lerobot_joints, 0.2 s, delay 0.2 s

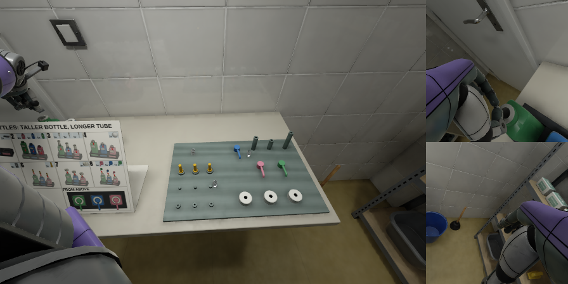R joints 96 84 -40 109 -96 89 -157, 438 -399 408, 0 0 -100, 100 0 0, 96, tips 15 -12 123, 21 106 124, 4 106 125, -13 107 122. L joints 111 98 -104 40 70 -58 57, 151 868 194, 0 -1 -100, 24 -97 1, 0, tips 18 -35 106, 19 -55 108, 7 -44 65, -10 -42 57. Torso joints 468. Base. Head 37 46. Camera 133 49 558, 56 42 -72, 60 -80 0
{"right_j1.pos": 95.8, "right_j2.pos": 83.8, "right_j3.pos": -40.3, "right_j4.pos": 109.1, "right_j5.pos": -95.6, "right_j6.pos": 89.0, "right_j7.pos": -156.9, "right_grip.pos": 100, "right_thumb_x.pos": 15.0, "right_thumb_y.pos": -12.0, "right_thumb_z.pos": 123.1, "right_index_x.pos": 21.1, "right_index_y.pos": 105.6, "right_index_z.pos": 124.2, "right_middle_x.pos": 4.0, "right_middle_y.pos": 106.2, "right_middle_z.pos": 125.3, "right_ring_x.pos": -12.5, "right_ring_y.pos": 106.7, "right_ring_z.pos": 121.6, "left_j1.pos": 111.0, "left_j2.pos": 97.8, "left_j3.pos": -103.7, "left_j4.pos": 40.0, "left_j5.pos": 70.5, "left_j6.pos": -57.6, "left_j7.pos": 56.7, "left_grip.pos": 0, "left_thumb_x.pos": 17.9, "left_thumb_y.pos": -35.4, "left_thumb_z.pos": 106.3, "left_index_x.pos": 18.6, "left_index_y.pos": -55.1, "left_index_z.pos": 108.1, "left_middle_x.pos": 6.6, "left_middle_y.pos": -44.2, "left_middle_z.pos": 64.9, "left_ring_x.pos": -9.7, "left_ring_y.pos": -41.9, "left_ring_z.pos": 57.2, "t1.pos": 468.0, "forward.pos": 0.0, "left.pos": 0.0, "turn_left.pos": 0.0, "pan.pos": 37.1, "tilt.pos": 45.7}

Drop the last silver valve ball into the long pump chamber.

{"right_j1.pos": 95.9, "right_j2.pos": 83.7, "right_j3.pos": -40.3, "right_j4.pos": 109.1, "right_j5.pos": -95.6, "right_j6.pos": 89.0, "right_j7.pos": -156.9, "right_grip.pos": 100, "right_thumb_x.pos": 14.9, "right_thumb_y.pos": -11.9, "right_thumb_z.pos": 123.1, "right_index_x.pos": 21.1, "right_index_y.pos": 105.6, "right_index_z.pos": 124.2, "right_middle_x.pos": 3.9, "right_middle_y.pos": 106.2, "right_middle_z.pos": 125.3, "right_ring_x.pos": -12.6, "right_ring_y.pos": 106.7, "right_ring_z.pos": 121.6, "left_j1.pos": 110.8, "left_j2.pos": 97.3, "left_j3.pos": -104.2, "left_j4.pos": 38.7, "left_j5.pos": 70.9, "left_j6.pos": -56.7, "left_j7.pos": 56.7, "left_grip.pos": 0, "left_thumb_x.pos": 17.7, "left_thumb_y.pos": -38.6, "left_thumb_z.pos": 104.9, "left_index_x.pos": 19.1, "left_index_y.pos": -51.0, "left_index_z.pos": 105.4, "left_middle_x.pos": 6.5, "left_middle_y.pos": -44.1, "left_middle_z.pos": 65.4, "left_ring_x.pos": -9.7, "left_ring_y.pos": -41.9, "left_ring_z.pos": 57.1, "t1.pos": 468.0, "forward.pos": 0.0, "left.pos": -0.1, "turn_left.pos": 0.0, "pan.pos": 37.1, "tilt.pos": 45.6}
